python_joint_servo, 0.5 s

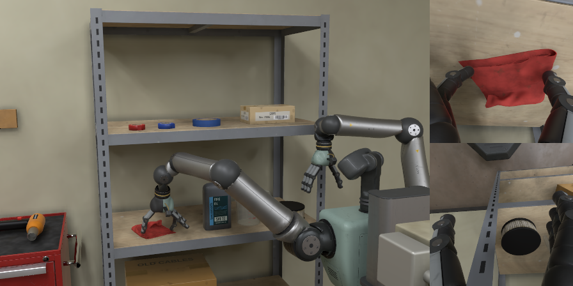R joints 169 3 -105 91 -85 79 80, 304 37 189, 0 0 -100, 0 100 0, 126, tips 0 -75 145, 23 74 147, 0 74 147, -23 74 147. L joints -6 135 -11 78 -61 46 8, 470 655 29, 25 4 -97, -6 100 3, 95, tips 0 68 145, 23 -102 130, 0 -45 146, -23 -102 130. Torso joints 504. Camera -1202 902 623, 95 -27 -15, -27 -96 -1
right.servo_j([2.950, 0.046, -1.839, 1.582, -1.481, 1.373, 1.390])
right.gripper.move(0.126)
right.move_thumb(0.000, -0.075, 0.145)
right.move_index(0.023, 0.074, 0.147)
right.move_middle(0.000, 0.074, 0.147)
right.move_ring(-0.023, 0.074, 0.147)
left.servo_j([-0.109, 2.356, -0.193, 1.361, -1.061, 0.799, 0.141])
left.gripper.move(0.095)
left.move_thumb(0.000, 0.068, 0.145)
left.move_index(0.023, -0.102, 0.130)
left.move_middle(0.000, -0.045, 0.146)
left.move_ring(-0.023, -0.102, 0.130)
torso.move(0.504)

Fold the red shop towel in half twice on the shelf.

right.servo_j([2.949, 0.048, -1.837, 1.584, -1.481, 1.372, 1.392])
left.servo_j([-0.158, 2.393, -0.221, 1.293, -1.010, 0.920, -0.041])
left.gripper.move(0.097)
left.move_thumb(0.000, 0.069, 0.145)
left.move_index(0.023, -0.104, 0.128)
left.move_middle(0.000, -0.046, 0.146)
left.move_ring(-0.023, -0.104, 0.128)
